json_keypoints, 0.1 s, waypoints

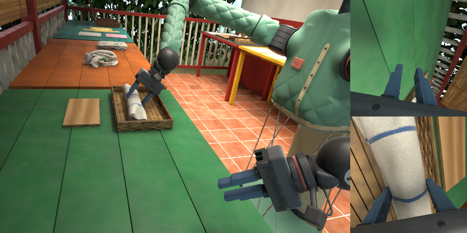R 824 -143 845, 58 -3 -81, 81 -3 58, 59. L 744 453 904, 72 -43 -54, 47 -28 84, 22. Camera 986 750 1226, -32 -84 -44, -95 31 11
{"right": {"points": [754.3, -140.0, 942.8, 791.7, -141.7, 822.1, 856.2, -144.4, 868.2]}, "left": {"points": [657.0, 505.1, 969.1, 753.3, 447.6, 921.5, 733.7, 459.2, 886.3]}}

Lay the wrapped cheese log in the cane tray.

{"right": {"points": [754.1, -139.5, 941.4, 787.3, -141.0, 817.6, 860.6, -144.0, 870.2]}, "left": {"points": [656.3, 504.2, 968.9, 753.2, 447.8, 921.3, 733.5, 459.2, 886.1]}}
